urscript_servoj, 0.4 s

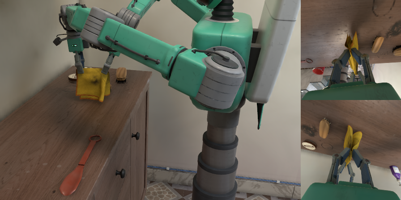R joints 122 29 63 121 -95 -61 78, 477 -114 979, 40 11 -91, -25 97 1, 9. L joints 105 -15 71 41 -58 -88 -113, 568 -90 976, -9 -2 -100, 25 -97 0, 6. Torso joints 274. Base. Camera -9 1019 1390, 23 -89 -40, -96 -27 2
servoj([2.1364, 0.5114, 1.1065, 2.1117, -1.6663, -1.0651, 1.3647]) # right
rq_move(236) # right
servoj([1.8302, -0.2566, 1.2325, 0.7196, -1.0193, -1.5387, -1.9782]) # left
rq_move(242) # left
set_torso([0.274])
set_base([0.000, 0.000, 0.0000])

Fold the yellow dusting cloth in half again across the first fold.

servoj([2.1370, 0.5087, 1.1063, 2.1104, -1.6641, -1.0676, 1.3649]) # right
rq_move(245) # right
servoj([1.8298, -0.2589, 1.2313, 0.7150, -1.0214, -1.5360, -1.9798]) # left
rq_move(244) # left
set_base([0.000, 0.000, -0.0004])
